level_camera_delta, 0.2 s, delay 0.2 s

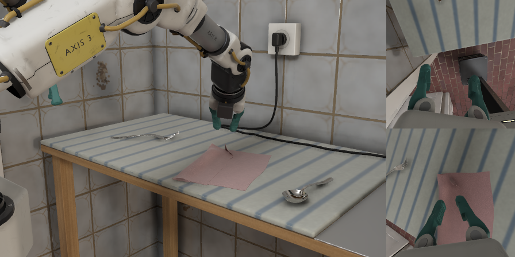R 71 227 952, -1 83 55, 98 11 -15, 20. L -341 181 1050, 9 99 4, 38 0 -92, 72. Camera 320, 0 24 97, 100 1 0

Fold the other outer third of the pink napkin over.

R506507450484531508526 L500500500
